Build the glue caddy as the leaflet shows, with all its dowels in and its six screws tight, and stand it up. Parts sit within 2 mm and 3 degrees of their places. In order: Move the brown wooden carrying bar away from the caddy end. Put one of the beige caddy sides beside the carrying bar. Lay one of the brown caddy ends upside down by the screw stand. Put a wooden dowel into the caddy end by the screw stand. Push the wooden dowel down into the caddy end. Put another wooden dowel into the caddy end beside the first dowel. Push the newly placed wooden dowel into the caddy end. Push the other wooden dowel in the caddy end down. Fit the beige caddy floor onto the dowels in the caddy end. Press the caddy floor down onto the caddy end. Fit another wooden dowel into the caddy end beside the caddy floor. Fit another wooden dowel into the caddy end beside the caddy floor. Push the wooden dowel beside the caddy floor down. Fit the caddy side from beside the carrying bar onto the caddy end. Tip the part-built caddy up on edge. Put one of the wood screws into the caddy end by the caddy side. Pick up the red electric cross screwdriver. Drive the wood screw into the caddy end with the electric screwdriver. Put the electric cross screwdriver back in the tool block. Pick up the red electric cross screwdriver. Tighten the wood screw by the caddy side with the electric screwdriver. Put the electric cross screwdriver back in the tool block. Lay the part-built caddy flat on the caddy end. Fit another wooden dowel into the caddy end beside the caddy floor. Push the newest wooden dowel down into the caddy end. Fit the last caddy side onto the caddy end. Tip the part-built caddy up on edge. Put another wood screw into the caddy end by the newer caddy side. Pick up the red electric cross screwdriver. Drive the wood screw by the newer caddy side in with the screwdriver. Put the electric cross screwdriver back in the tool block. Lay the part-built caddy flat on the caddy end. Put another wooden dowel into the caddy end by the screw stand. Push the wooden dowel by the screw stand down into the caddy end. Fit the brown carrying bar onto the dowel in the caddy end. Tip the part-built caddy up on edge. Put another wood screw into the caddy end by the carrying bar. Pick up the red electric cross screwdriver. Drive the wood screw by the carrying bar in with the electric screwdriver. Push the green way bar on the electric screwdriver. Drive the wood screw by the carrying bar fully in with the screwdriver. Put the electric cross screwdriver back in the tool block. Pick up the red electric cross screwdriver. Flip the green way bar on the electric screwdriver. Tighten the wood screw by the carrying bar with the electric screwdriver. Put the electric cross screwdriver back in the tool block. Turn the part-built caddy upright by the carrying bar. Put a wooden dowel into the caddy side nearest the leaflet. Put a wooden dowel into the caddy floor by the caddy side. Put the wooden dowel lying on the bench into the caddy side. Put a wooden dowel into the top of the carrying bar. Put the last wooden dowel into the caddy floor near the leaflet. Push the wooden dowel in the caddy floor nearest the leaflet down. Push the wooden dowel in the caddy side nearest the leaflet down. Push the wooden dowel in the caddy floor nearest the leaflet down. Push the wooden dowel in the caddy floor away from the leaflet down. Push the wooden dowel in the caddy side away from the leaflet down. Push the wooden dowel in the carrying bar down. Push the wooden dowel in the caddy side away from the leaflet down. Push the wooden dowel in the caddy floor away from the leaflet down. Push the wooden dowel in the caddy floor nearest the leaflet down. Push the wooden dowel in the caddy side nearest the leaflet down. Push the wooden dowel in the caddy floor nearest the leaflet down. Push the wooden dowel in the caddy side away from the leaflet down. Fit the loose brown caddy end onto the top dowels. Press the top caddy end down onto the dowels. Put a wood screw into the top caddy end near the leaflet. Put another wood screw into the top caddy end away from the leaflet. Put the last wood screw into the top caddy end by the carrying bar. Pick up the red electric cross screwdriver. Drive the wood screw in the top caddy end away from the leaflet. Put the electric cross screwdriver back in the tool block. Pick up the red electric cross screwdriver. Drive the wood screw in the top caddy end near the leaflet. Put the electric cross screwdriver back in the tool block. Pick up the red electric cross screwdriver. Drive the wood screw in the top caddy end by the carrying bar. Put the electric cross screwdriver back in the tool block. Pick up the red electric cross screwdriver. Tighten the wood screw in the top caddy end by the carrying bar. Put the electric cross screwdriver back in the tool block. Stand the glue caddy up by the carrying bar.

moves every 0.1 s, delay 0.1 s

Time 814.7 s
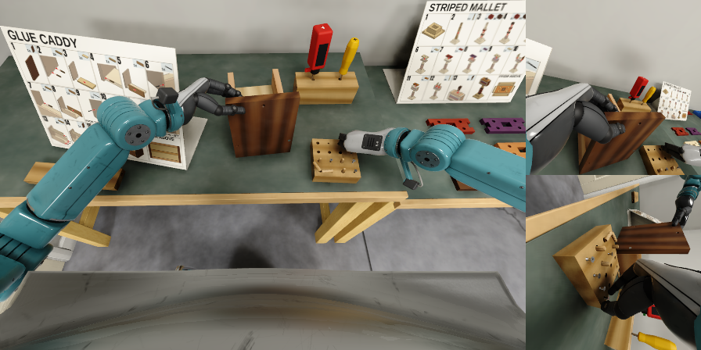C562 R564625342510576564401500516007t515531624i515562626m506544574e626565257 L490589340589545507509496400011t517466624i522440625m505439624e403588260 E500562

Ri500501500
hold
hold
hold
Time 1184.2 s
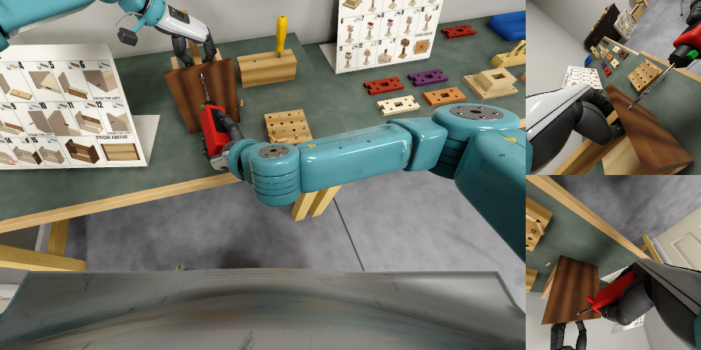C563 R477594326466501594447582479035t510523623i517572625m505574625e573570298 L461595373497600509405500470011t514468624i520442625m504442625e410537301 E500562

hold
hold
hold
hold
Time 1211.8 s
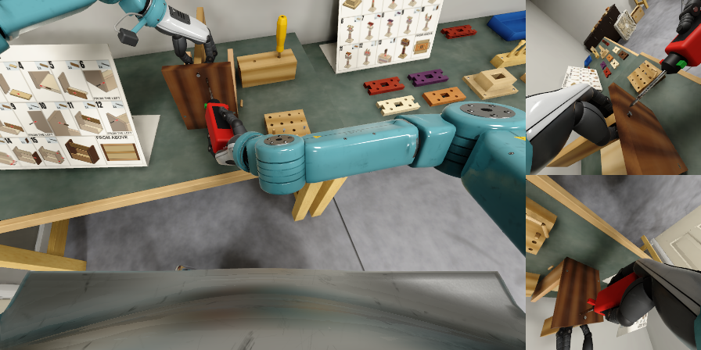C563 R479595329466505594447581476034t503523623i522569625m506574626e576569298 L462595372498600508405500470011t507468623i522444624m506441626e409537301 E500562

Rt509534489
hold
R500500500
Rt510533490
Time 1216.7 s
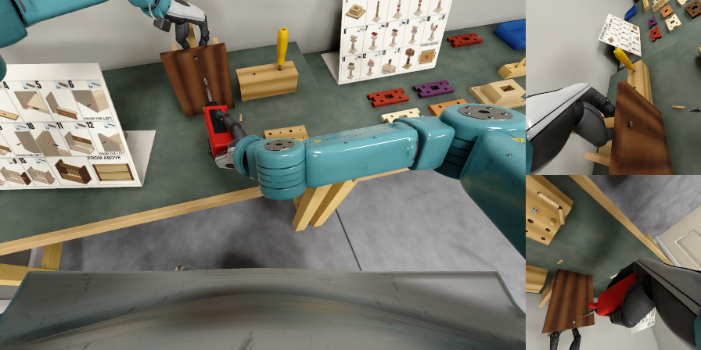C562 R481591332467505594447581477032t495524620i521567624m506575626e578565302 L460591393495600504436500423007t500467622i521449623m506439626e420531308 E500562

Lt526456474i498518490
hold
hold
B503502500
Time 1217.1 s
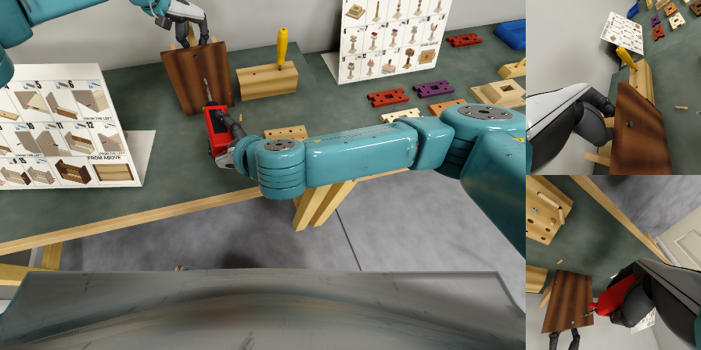C562 R481591332467505594447581477032t495524620i521567624m506575626e578565302 L459591394495600504436500423008t501467622i521449623m506439626e421531308 E500562

B511505500
Lt527455474m499524487 B518508500
Rt513530492i499481494 B517508500
hold
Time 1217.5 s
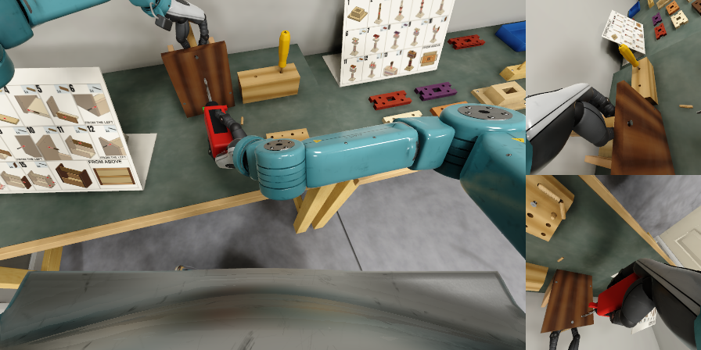C562 R479594331466505594447581476032t495524620i521567624m506575626e576568302 L457594392495600504437500422008t502467622i521448623m506439626e419534307 E500562

Lm500523488
hold
hold
hold
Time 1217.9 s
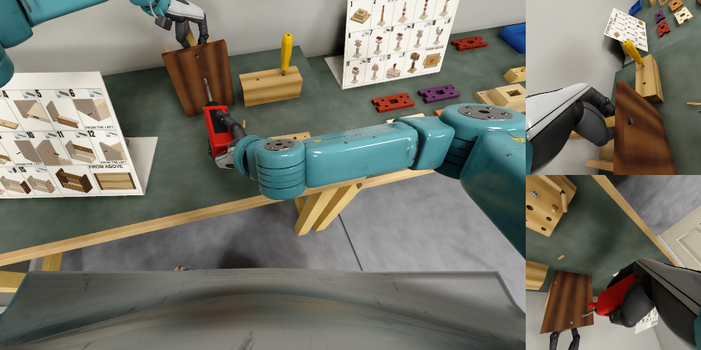C562 R480594332466505594447581476032t495524621i522567625m506575626e576568303 L457594394494600505437500422009t504467622i522448623m505439626e419534308 E500562

hold
L500500500500506500500t525455473m500524486
L499500500500512500500
L497500501500513500500
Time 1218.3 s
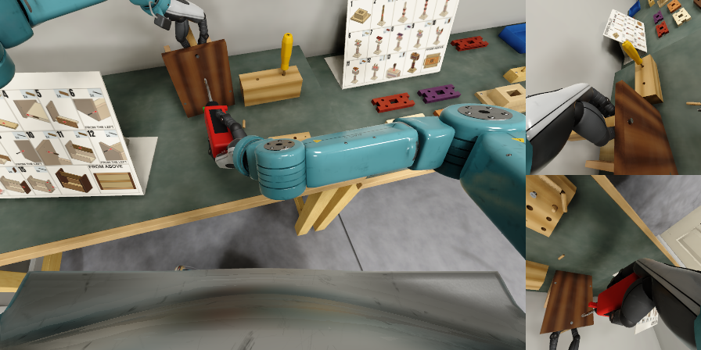C562 R480594332466505594447581476032t495524621i522567625m506575626e576568303 L457594394495600505432500426010t505468623i522447624m505439626e421536308 E500562

L494500502500513500500m501522487
L491500502500512501500
L487500503501510501500i497523487m502522488
L488500503501506500500t519455473m503520489
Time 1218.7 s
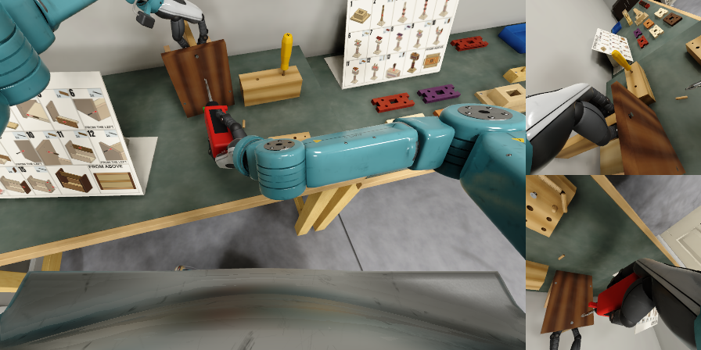C562 R480594332466505594447581476032t495524621i522567625m506575626e576568303 L455593394496600506419500441011t509468623i522444624m502439626e428539310 E500562

L491501502500503500500e524503503
L494501502m504519490e518501502
Le507500500
L495501502501498501500
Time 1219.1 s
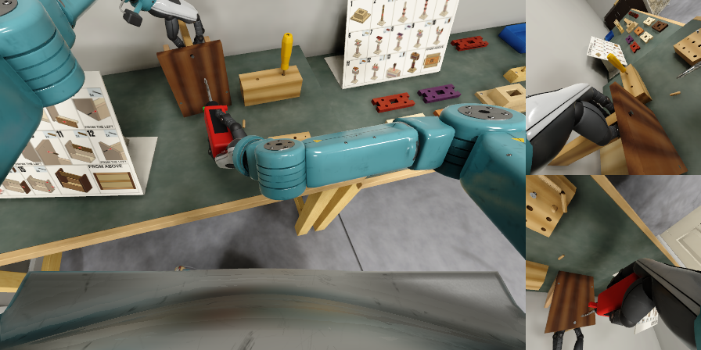C562 R480594332466505594447581476032t495524621i522567625m506575626e576568303 L453593394497600506415500447011t510468623i523444624m499439626e435540311 E500562

Lt516455474
Le502501500
hold
hold
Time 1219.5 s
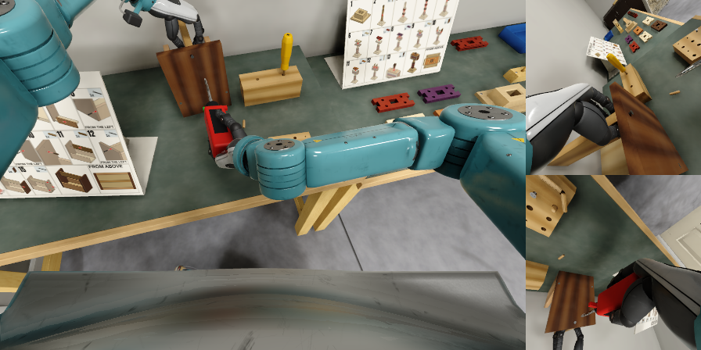C562 R480594332466505594447581476032t495524621i522567625m506575626e576568303 L453593394497600506415500447011t510468623i523444624m499439626e435540310 E500562

Lt514455474m506520490
Le495500500
L498501501e483499499 B501501500
L500501499t513456475m506521489e475498497 B503503500
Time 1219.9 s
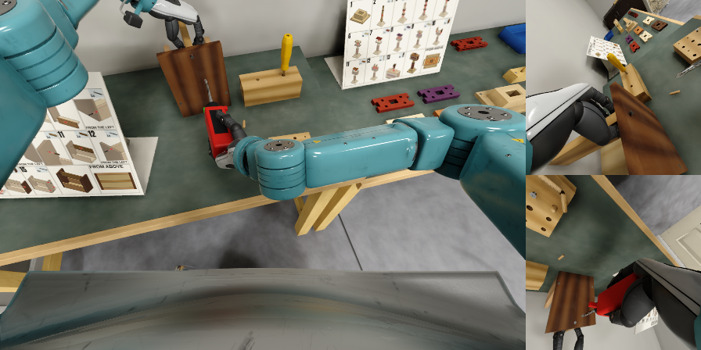C562 R481595332467505594447581477032t495524621i522567625m506575626e576569302 L454595395496600506415500448011t510468623i523444624m500439626e432541311 E500562

L501501497e474497497 B505505500
L503501495 B507506500
L504501493 B509507500
L505501492 B510509500
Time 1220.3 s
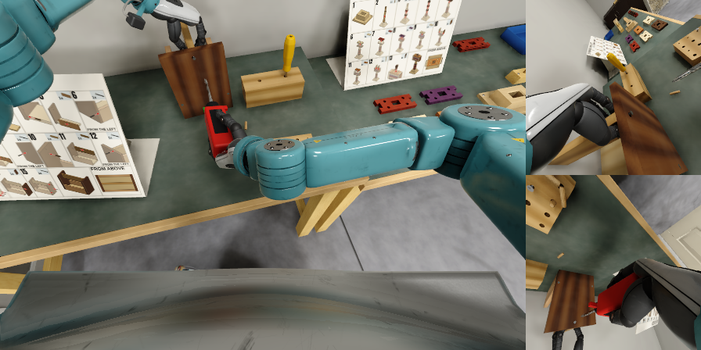C562 R483594330468505594447581477032t495524621i522567625m506575626e578568300 L460594390496600506414500448011t509468623i523444624m499439626e424538308 E500562

L506501492t512456475m506522488 B511509500
L506501492 B511509500
L506501492 B510509500
Rt511530492 L506501492t509456476i496525487 B509508500
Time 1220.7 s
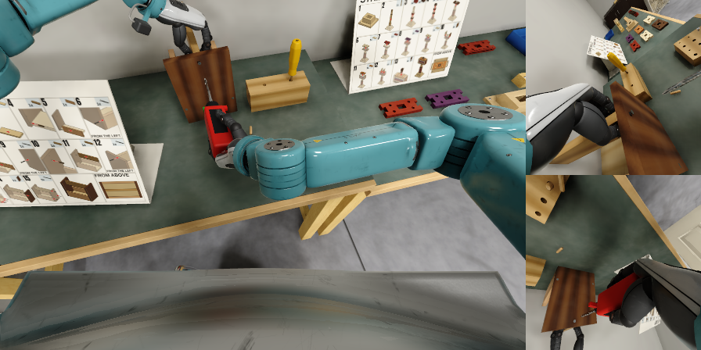C562 R478595330466505594447581477032t495524621i522567625m506575626e573569301 L458594385496600506415500447011t511468623i523444624m505439626e413537306 E500562

L505501494 B508507500
L503501496 B506505500
L501501498 B504504499
hold
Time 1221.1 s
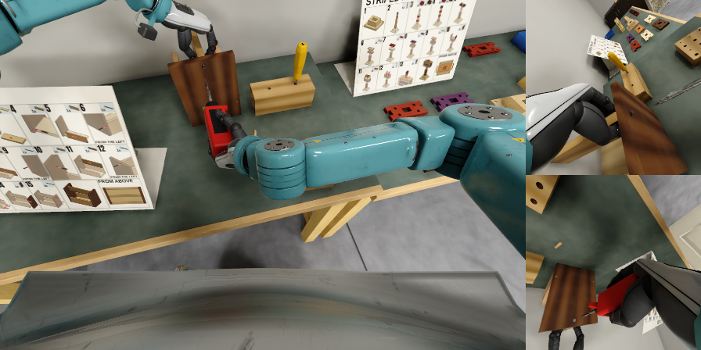C562 R480594328466505594447581476032t495524621i522567625m506575626e576568300 L462593381496600506416500446011t510468623i522444624m506440626e413535303 E500562

hold
L498501502
Lt508457476
hold
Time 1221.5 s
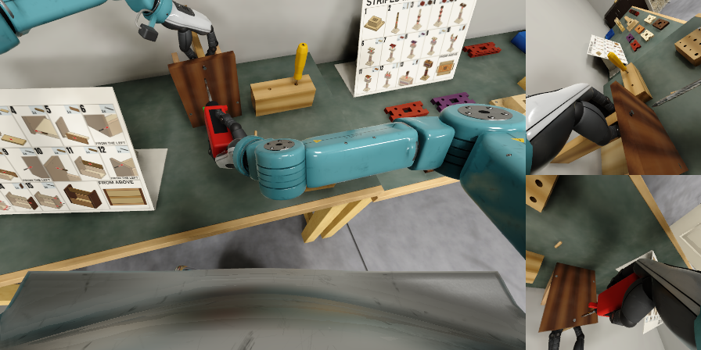C562 R480594328466505594447581476032t495524621i522567625m506575626e576568299 L462593380496600506416500446011t510468623i522444624m506440626e413535302 E500562

hold
L498500501500500500500
L497500502
L494501502
L491501503t507457476
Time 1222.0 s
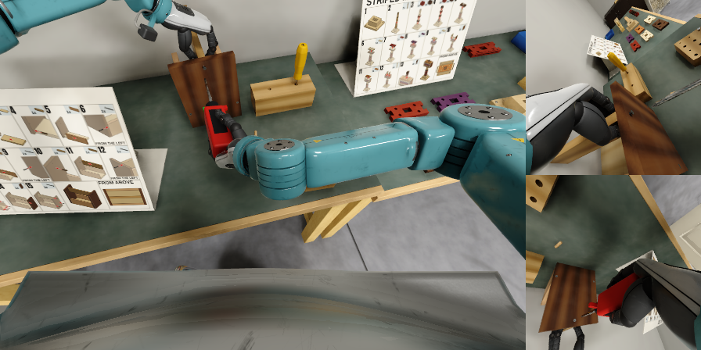C562 R480594328466505594447581476032t495524621i522567625m506575626e576568299 L462593380496600506416500446011t510468623i522444625m506440626e413535302 E500562

L489501503
L489501503
L489501504
L490501504i497523487
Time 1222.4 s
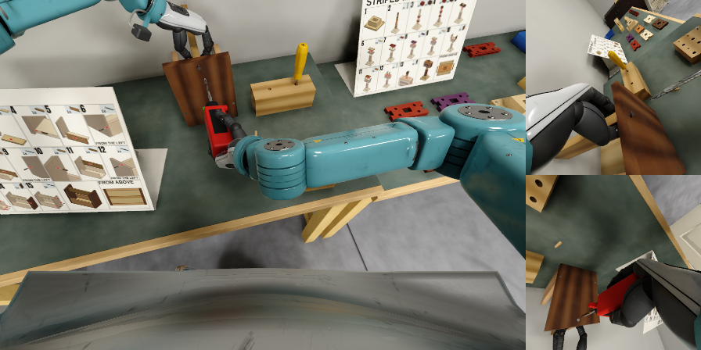C562 R480594328466505594447581476032t495524621i522567625m506575626e576568299 L459594380496600506416500446010t508468623i522445624m506440626e412536301 E500562

L491501504
L493500504
L495500504
hold
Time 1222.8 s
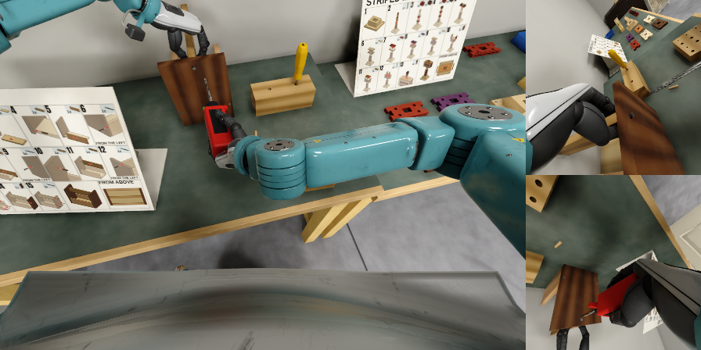C562 R480594328466505594447581476032t495524621i522567625m506575626e577568300 L457593380497600506416500446010t508467623i522445624m506439626e411536301 E500562

hold
R498500502t513536488i499478492m498483493 L497500504
R497500503t515541485i499475490m498481493 L498500503
R495500504500501500500t516542484i498475490m499480493 L498500502
R493500504 L499500502t508457476i497522488
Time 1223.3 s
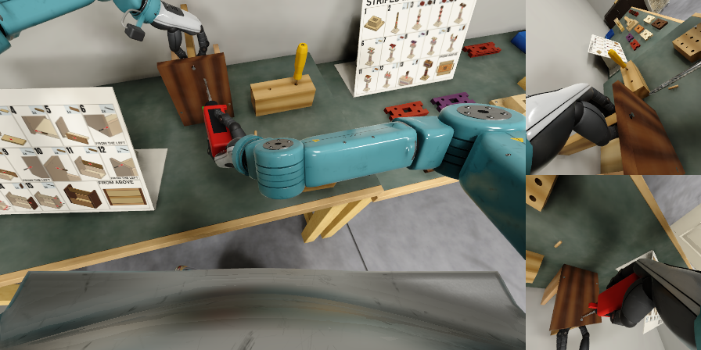C562 R479594329466505594447581476030t493524620i524565624m506574626e575568300 L457594380496600506416500446010t508467623i522445624m506439626e410536301 E500562

R492500504500502500500m499480492
R493499504
R494499504499501500500
R494499504499501500500t520542484
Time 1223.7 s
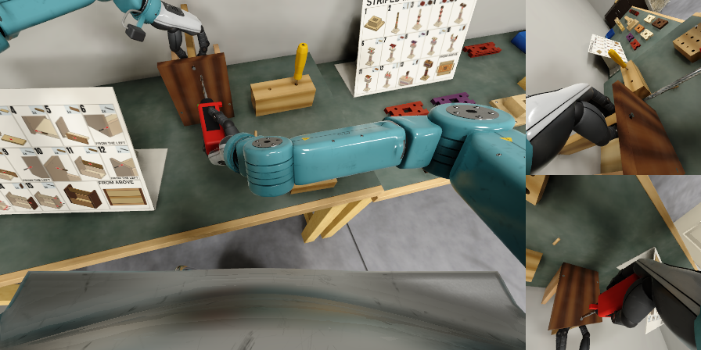C562 R476594330468505595447582478030t492525620i521565624m506574625e572568300 L457594380496600506416500446010t507467623i522445624m506440626e411536301 E500562

R494500504500501500500
R494500504500501500500
R493500504500502500500
R494500504
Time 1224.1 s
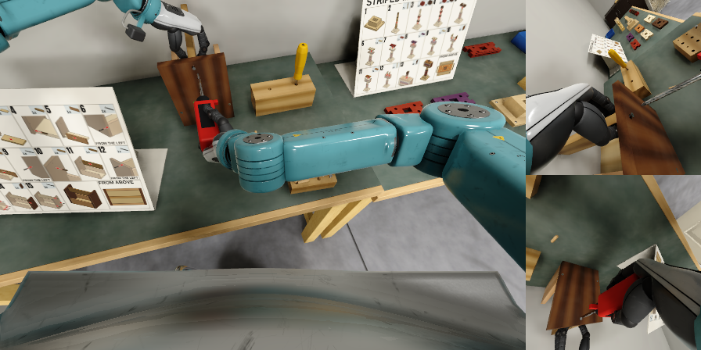C562 R474594331469505595446582478030t492525620i522565624m506574625e569568300 L457594380496600506416500446010t507467623i522445624m506440626e411536301 E500562

R495500503
R496500504
R497499503500501501500t521542484
hold
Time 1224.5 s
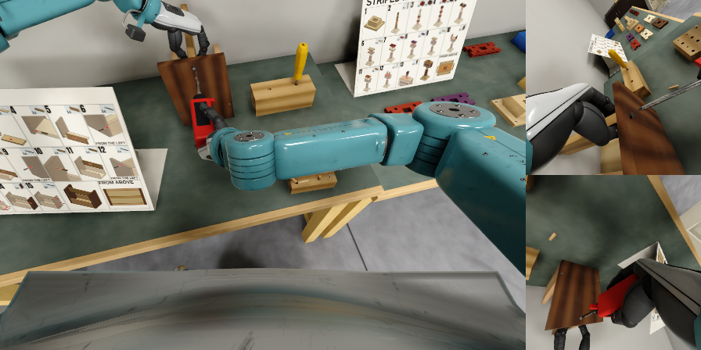C562 R472594333471505595446582479030t492525620i522565624m506574625e567569301 L457594380496600506416500446010t507467623i522445624m506440626e411536301 E500562

hold
hold
R499500501 Lt508457477i497521489
Rt521543484
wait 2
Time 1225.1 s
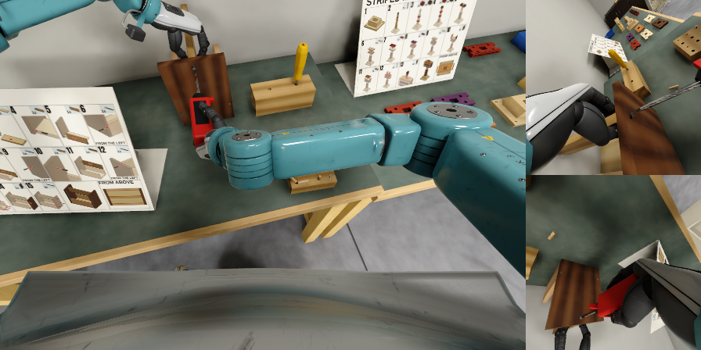C562 R472594333472505596445581480030t493524620i522565624m506574625e566569301 L457594380496600506416500446010t507467623i522445624m506440626e411536301 E500562

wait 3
R500500501t522543484
hold
hold
R498500502
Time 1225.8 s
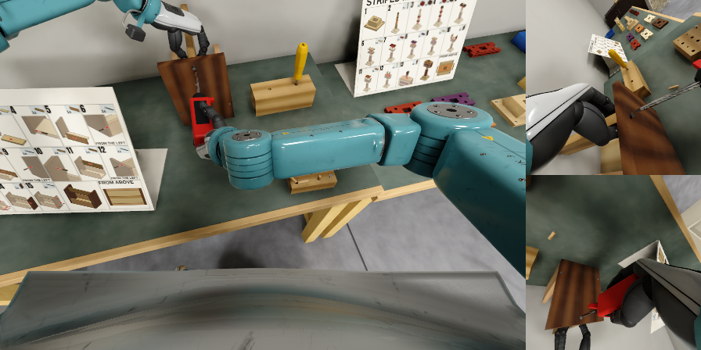C562 R472594333471505596445581480031t494524620i522566624m506574625e566569301 L457594380496600506416500446010t507467623i522445624m506440626e411536301 E500562

R496501504
hold
R498500503
R499500503
